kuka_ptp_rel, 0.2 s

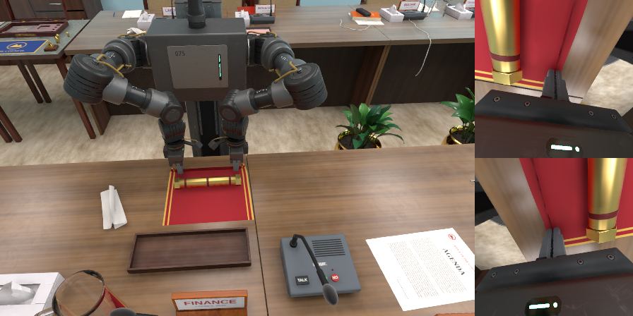R joints 105 4 -124 127 -54 -6 115, 364 -88 773, 0 0 -100, 100 3 0, 2. L joints 99 13 -117 132 -65 -9 -64, 358 126 773, 0 0 -100, -100 -2 0, 2. Torso joints 628. Base. Camera 1151 100 1557, -73 3 -68, 4 100 0

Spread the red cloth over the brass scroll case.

R: GRIP(0.0)
L: GRIP(0.0)
